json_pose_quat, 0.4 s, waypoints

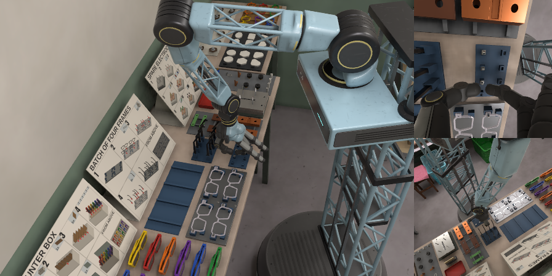R 374 -222 34, -9 4 -100, -92 38 10, 8, tips 0 -17 157, 30 125 157, 0 15 160, -30 123 159. Camera 532 1026 1390, -3 -71 -71, -99 11 -7
{"arm": {"position": [0.374, -0.222, 0.034], "rotation": [0.027, 0.556, -0.830, -0.040], "gripper": 0.008, "thumb": [0.000, -0.017, 0.157], "index": [0.030, 0.125, 0.157], "middle": [0.000, 0.015, 0.160], "ring": [-0.030, 0.123, 0.159]}}

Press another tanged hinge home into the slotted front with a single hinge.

{"arm": {"position": [0.374, -0.221, 0.032], "rotation": [0.027, 0.555, -0.830, -0.039], "thumb": [0.000, -0.016, 0.158], "ring": [-0.030, 0.125, 0.157]}}
